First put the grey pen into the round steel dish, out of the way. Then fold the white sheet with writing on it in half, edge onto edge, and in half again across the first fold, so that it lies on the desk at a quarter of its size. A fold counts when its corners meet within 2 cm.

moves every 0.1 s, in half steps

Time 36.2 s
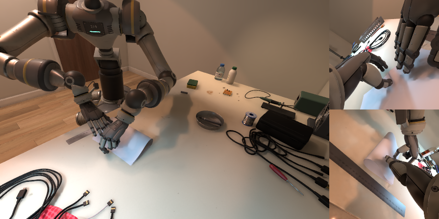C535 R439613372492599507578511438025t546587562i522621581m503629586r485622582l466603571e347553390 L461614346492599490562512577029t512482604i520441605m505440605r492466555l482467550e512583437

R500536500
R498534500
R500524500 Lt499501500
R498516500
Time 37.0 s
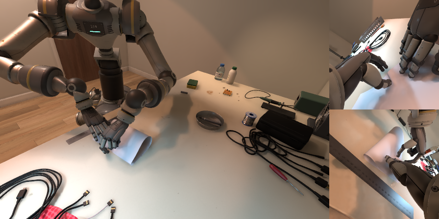C535 R440619372494600505578508438027t546587562i522621581m503632580r485623581l466603571e347557391 L461614346493599490562512577029t510482605i520441605m505440605r492466555l482467550e512583437

Rm501493508r500499500 Lt503500500m500501500
R498508500m501492509 L495496497t503499500i500501500
Rm501491510r499499499 L492478493t503496500m500502500
Rm501491511r499499500 L494460491504500499500r500500498l500500499
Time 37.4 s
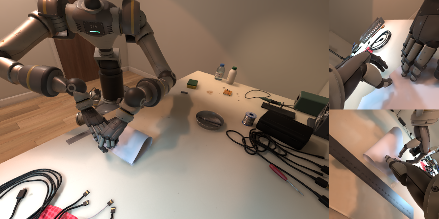C535 R440619372494600505578508438026t546587562i522621581m503632581r485621581l466603571e347557391 L460611345493599491562512577026t513480605i520441605m505442605r492466555l482467550e511582436

Rm501490511 L498452492509498494500t500499500i500499500m500501500r499500500l501500500
Ri500499501m501489512r500499502 L513448501510498492500t500499500i500499500l500500501
Rm501489512 L529442512510496492500t500497499i500501500m500502499l501500500
Rm501488513 L546446525512496491500t500499500m500501500r500500501l500500501
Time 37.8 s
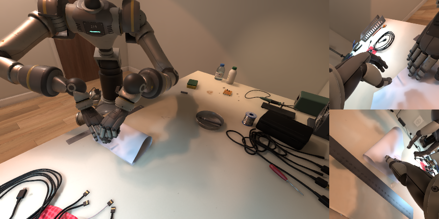C535 R440619372494600504578507438026t546587562i522620582m504631582r485621583l466603571e347557391 L464599347499600498561503579022t513477604i520441605m505443605r491466555l482467550e514577432

Ri500500499r500501500 L556460533512496491500t500498500i500501500l500500499
Rm501488513 L561480538512496491500t500498500m500501500r500500499e546472525
Rm501487513 L562496542511496494500t500501500i500501500m500499500r501500500l501500500
Rm501486514 L551510540511496494500m501500500r500500501l500500501
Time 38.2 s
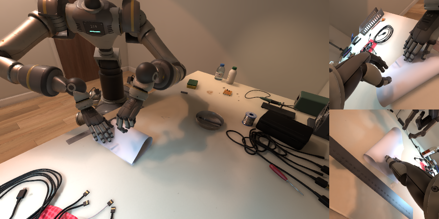C535 R440619372494600504578507438026t546587562i522620581m504631583r485622582l466603571e347557391 L477595356504600506558492581021t513477604i520442605m505443605r492466555l482467550e523571437

Ri500500501r500500499 L538524533512498491500m500500501r500500501
Rm501486514 L526542525509498494500i500501500
Rm501485514r501500500 L521560524
L517570521m500500499
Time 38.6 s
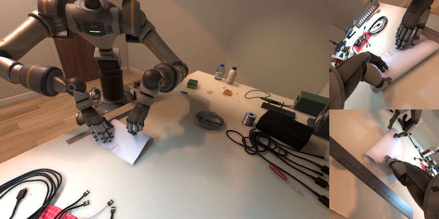C535 R440619372495600504578507438025t546587562i522620582m504630584r485622581l466603571e347557391 L483605362507599511557486581022t513478604i520443605m505443606r492466556l482467550e527572443

Rm501485514 L511568514
Rm501485514 L506550507
hold
Rm501484514
